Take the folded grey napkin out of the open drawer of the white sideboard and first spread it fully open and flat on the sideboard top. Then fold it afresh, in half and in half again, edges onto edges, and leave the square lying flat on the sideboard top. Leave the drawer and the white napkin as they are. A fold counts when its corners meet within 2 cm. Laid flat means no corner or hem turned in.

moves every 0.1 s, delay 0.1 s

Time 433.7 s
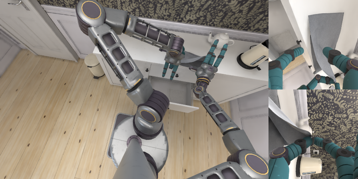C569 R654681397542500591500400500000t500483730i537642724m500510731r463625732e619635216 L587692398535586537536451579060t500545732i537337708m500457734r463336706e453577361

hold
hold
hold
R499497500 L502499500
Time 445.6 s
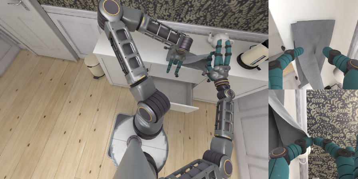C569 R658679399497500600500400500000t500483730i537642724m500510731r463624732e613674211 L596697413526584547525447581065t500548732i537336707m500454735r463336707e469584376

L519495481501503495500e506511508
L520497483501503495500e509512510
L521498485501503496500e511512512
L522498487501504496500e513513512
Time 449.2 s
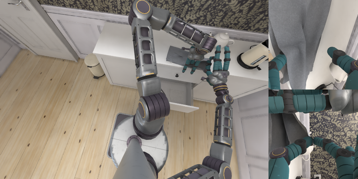C569 R657685390499500600500400500000t500483730i537642724m500510731r463624732e612679201 L630700419523584549519446582089t500560731i537336706m500442735r463336707e505593393

R497507486500502500500 L486498502501496503500
R498505488500502500500 L489498502501497502500
R499503491 L491498501500498502500
R498502494500500500500 L493498501
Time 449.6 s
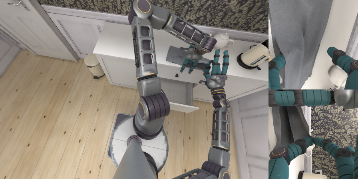C569 R657688384503500600500400500000t500483730i537642724m500510731r463624732e611683195 L625700420518584551516446583089t500560731i537336706m500442735r463336707e505591392

R499501495 L495498501500499501500
hold
hold
hold
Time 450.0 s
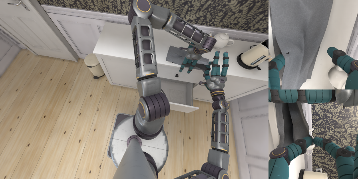C569 R657690383504500600500400500000t500483730i537642724m500510731r463624732e611684193 L623700421516584551516447583089t500560731i537336706m500442735r463336707e505590392

hold
hold
R498498499500501500500
hold
hold
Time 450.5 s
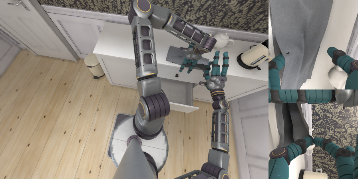C569 R657690383504500600500400500000t500483730i537642724m500510731r463624732e611684193 L623700421516584551516446583089t500560731i537336706m500442735r463336707e505590392

hold
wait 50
L495498499501499501500t500495500m500505500
L490499498502499501500t500490500m500511500
L487499498t500488500m500512500
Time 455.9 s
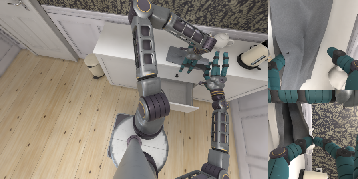C569 R657690383504500600500400500000t500483730i537642724m500510731r463624732e611684192 L623700421515584552516446583088t500559731i537336706m500443735r463336707e505590392

L485500500501499501500t500494500m500505500e493503500
L484500500501499501500t500495499i500502502m500508498r500502502
L483501500501499501500t500499500i500501500m500502500r500500499
L483499500502499501500t500496500m500503500
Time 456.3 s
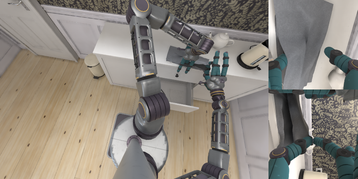C569 R657689383504500600500400500000t500483730i537642724m500510731r463624732e611684192 L617701421514583554516445582068t500550731i537336707m500454734r463336707e502589391

L483499500502499502500t500499500m500502500r500499499
L484500500t500491499i500505504m500514497r500500499
L485501500501499501500t500499501i500499499m500501501r500495495e495502500
L486500501501499501500t500496500i500500501m500504500r500496496e498503500
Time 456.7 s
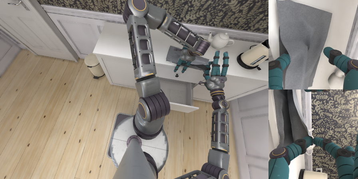C569 R657689383504500600500400500000t500483730i537642724m500510731r463624732e611684193 L610702421512582556516443581058t500547731i537338708m500460733r463341711e498587389

L489499501501499501500t500501501i500496497m500494502r500496497e500502500
L494498500501499501500e502502501
Lr500494494
Lt500501500i500497497m500498500r500495495
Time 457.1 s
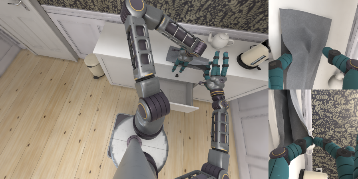C569 R657690383504500600500400500000t500483730i537642724m500510731r463624732e611684193 L606702422510581557516442580057t500545732i537338708m500459735r463341711e496587389

hold
L498498499
hold
hold
